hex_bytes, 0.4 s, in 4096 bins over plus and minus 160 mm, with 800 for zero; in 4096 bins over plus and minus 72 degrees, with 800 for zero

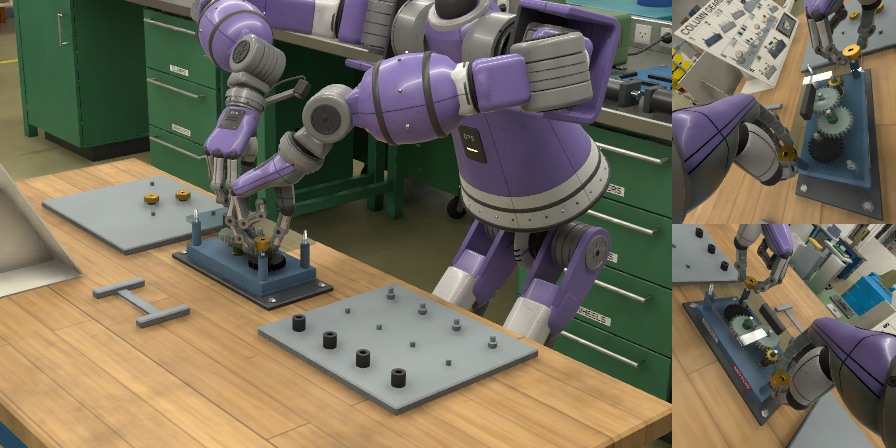R -151 569 1673, 0 100 0, -41 0 -91, 18, tips 13 30 124, 23 63 125, 6 62 125, -10 43 56. L -98 569 1488, 0 100 -1, 97 0 -26, 18, tips 16 -30 124, 24 -63 125, 5 -62 125, -10 -42 56. Base. Camera 662, 0 34 94, 100 -1 0

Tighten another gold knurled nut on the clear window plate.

80780A7FF80F805C33F8B81380180780080080080080080080080C8017F57FA7FF8077FFC2DF82800800800800800800800800800800800800800800800
